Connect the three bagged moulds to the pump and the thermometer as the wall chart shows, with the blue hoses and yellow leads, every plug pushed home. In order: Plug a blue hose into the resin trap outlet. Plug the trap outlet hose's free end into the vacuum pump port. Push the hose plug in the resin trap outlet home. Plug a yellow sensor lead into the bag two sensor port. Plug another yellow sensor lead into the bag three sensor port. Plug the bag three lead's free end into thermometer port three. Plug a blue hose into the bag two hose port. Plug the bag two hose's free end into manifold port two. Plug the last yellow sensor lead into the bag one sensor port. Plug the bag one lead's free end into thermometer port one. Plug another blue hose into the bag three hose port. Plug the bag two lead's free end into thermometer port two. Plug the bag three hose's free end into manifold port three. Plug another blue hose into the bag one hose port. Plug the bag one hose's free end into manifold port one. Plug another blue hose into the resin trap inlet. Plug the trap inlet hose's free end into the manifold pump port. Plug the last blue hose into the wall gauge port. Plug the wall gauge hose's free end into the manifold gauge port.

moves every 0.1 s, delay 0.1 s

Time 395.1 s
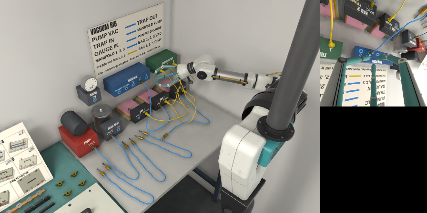C540 R498713558416550521457463418026t500480699i517510700m484510699e636678493

R490503466500478493500
R496506466500478494500
R499509465499477494500
R503513463499477494500
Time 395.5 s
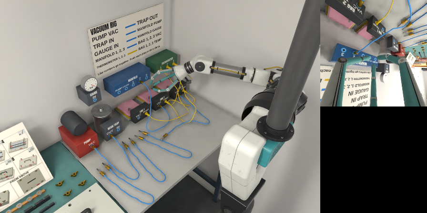C540 R495715546418557500476465409026t500480699i517510700m484510699e633673496

R505516463500477494500
R508520463500478493500
R510523464500478493500
R512525465500478493500
